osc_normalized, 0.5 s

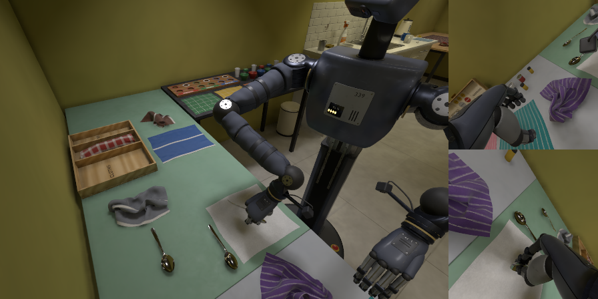R 467 -67 66, -24 -20 -95, 94 -28 -18, 0, tips 16 38 123, 24 47 125, 6 55 123, -11 43 56, -22 42 50. L 482 251 187, 17 0 -99, -95 27 -16, 60, tips 15 -10 124, 21 -84 126, 4 -84 125, -12 -84 121, -27 -87 109. Base. Camera 890 148 732, -59 -53 -61, -68 74 2

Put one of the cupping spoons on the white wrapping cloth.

[-0.223, 0.104, -0.093, 0.002, 0.316, -0.281, 1.00, 0.000, 0.000, 0.000, 0.000, 0.000, 0.000, 0.000, 0.000, 0.000, 0.000, 0.000, 0.000, 0.000, 0.000, 0.000, 0.000, 0.000, 0.000, 0.000, 0.000, 0.000, -0.25, 0.000, 0.000, 0.000, 0.000, 0.000, 0.000, 0.000, 0.000, 0.000, 0.000, 0.000, 0.000, 0.000, 0.000, 0.000, 0.000, 0.000, 0.000]
